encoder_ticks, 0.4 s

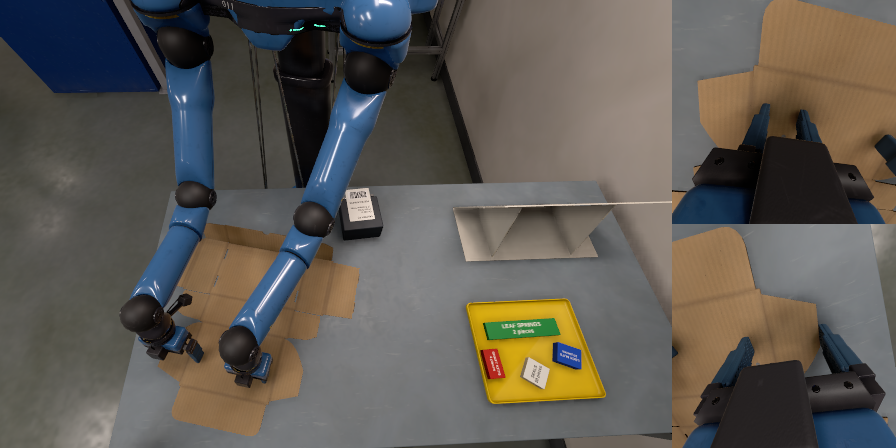R joints -6 39 66 1 -91 6, 703 -147 20, 25 4 -97, 1 -100 -4, 94. L joints -15 47 51 -3 -86 15, 715 62 17, 21 0 -98, 1 -100 0, 40. Torso joints 583. Base. Camera 698 253 894, -45 -8 -89, -19 98 2
1978,2490,2800,2056,1018,2114,94,1882,2581,2630,2011,1065,2222,40,583,0,0,2048

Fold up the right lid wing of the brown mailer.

1963,2440,2890,2031,1062,2173,93,1882,2580,2613,2014,1082,2222,40,583,0,0,2048
